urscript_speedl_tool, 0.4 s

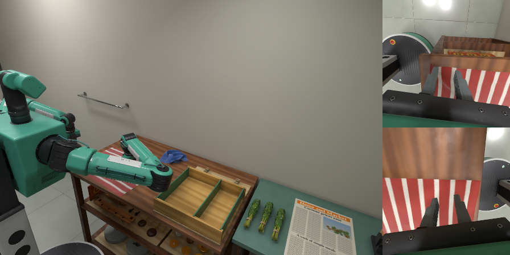R -314 793 1088, 1 100 0, -40 0 -92, 30. L -780 794 1333, 0 100 0, 61 0 79, 31. Base. Camera 912, 2 41 91, 100 -5 0

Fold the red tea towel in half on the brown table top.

speedl(in_tool([-0.156, -0.119, 0.007, 0.03, 0.04, -0.57]), a=5) # right
rq_move(176) # right
speedl(in_tool([-0.023, -0.011, 0.011, -0.01, 0.00, 0.61]), a=5) # left
rq_move(184) # left
set_base([0.000, 0.000, 0.000])
